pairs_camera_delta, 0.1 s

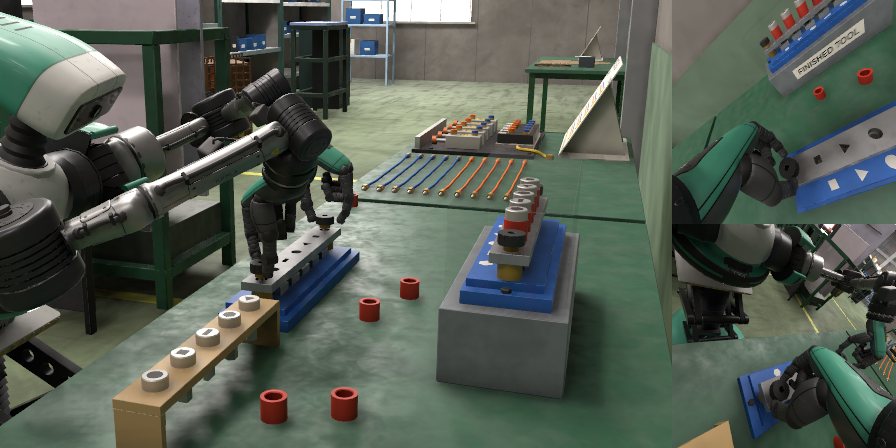R -98 51 1075, 0 97 26, -39 -24 89, 16, tips 15 25 124, 15 69 126, 7 43 74, -10 40 66, -22 39 59. L -15 -14 1317, -1 97 25, -98 -6 18, 19, tips 15 -23 124, 15 -70 125, 6 -43 74, -10 -40 66, -21 -39 59. Base. Camera 410, 0 -97 -26

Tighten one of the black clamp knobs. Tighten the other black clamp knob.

R: position x=+0 y=+0 z=+1 rotation rx=-0.3 ry=-16.0 rz=-3.9 grip=-3 thumb thumb_x=+0 thumb_y=+0 thumb_z=+1 index index_x=+0 index_y=-3 index_z=+0 middle middle_x=+0 middle_y=+0 middle_z=+0 ring ring_x=+0 ring_y=+0 ring_z=+0 little little_x=+0 little_y=+0 little_z=+0 | L: position x=+0 y=+0 z=-1 rotation rx=+0.8 ry=-15.4 rz=-4.2 grip=-2 thumb thumb_x=+0 thumb_y=+1 thumb_z=+0 index index_x=-1 index_y=+3 index_z=+0 middle middle_x=+0 middle_y=+0 middle_z=+0 ring ring_x=+0 ring_y=+0 ring_z=+0 little little_x=+0 little_y=+0 little_z=+0 | base forward=+0 left=+0 turn_left=+0.0
